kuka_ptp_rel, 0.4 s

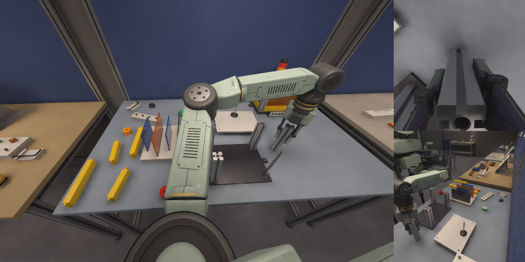R joints 15 105 83 86 75 98 -50, 505 -476 96, 0 0 -100, -80 -60 0, 30. Torso joints 618. Base. Camera 235 -22 500, 69 -19 -70, -27 -96 0

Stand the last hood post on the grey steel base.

PTP_REL {A1 0.70, A2 3.17, A3 -2.33, A4 -3.25, A5 -2.59, A6 3.26, A7 1.27}
GRIP(19.9)
